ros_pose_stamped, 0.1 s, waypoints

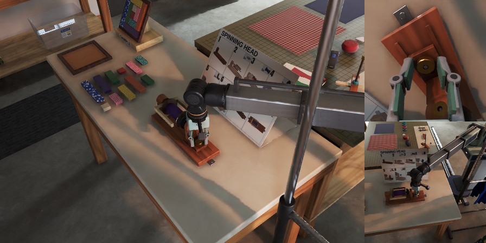R 734 519 54, 0 1 -100, 43 90 1, 37. Camera 8 1016 1011, 62 -37 -70, -57 -82 -7
pose: {position: {x: 0.7345, y: 0.5188, z: 0.0545}, orientation: {x: -0.220, y: -0.975, z: -0.003, w: 0.000}}
gripper: {position: 0.0372}

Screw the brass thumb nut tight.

pose: {position: {x: 0.7352, y: 0.5196, z: 0.0542}, orientation: {x: -0.272, y: -0.962, z: -0.003, w: 0.000}}
